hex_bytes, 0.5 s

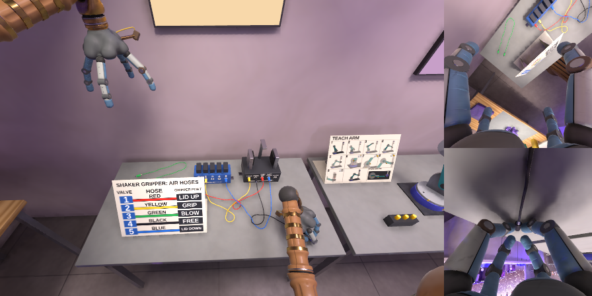R 428 937 354, 49 82 -29, 86 -41 32, 23, tips 0 -22 179, 22 0 179, 0 21 179, -21 0 179. L -361 306 633, 0 100 0, 100 0 4, 195, tips 0 110 179, 110 0 179, 0 -110 179, -110 0 179. Base. Camera 964, 0 70 72, 100 0 0

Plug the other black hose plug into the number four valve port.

8237D3841800800800E1A8008008008008008008008008008008008007FB7F77FF800800800000800800800800800800800800800800800800800800800
